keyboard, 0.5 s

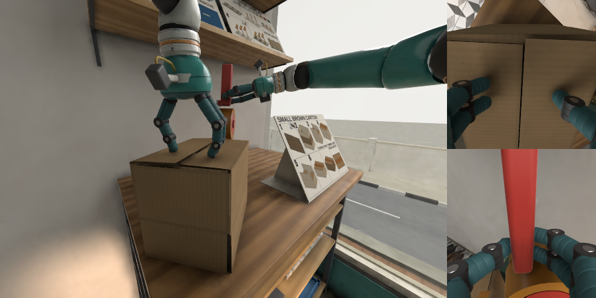R 13 -44 539, -95 23 22, 26 12 96, 15, tips 0 -16 145, 12 16 146, -12 16 146. L -59 66 285, 4 99 13, -96 0 27, 67, tips 0 43 145, 12 -42 146, -12 -41 147. Base. Head -12 14. Camera 283, 0 24 97, 100 0 0

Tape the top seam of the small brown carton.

R> f1 w6 k7 j1 x15 L> z4
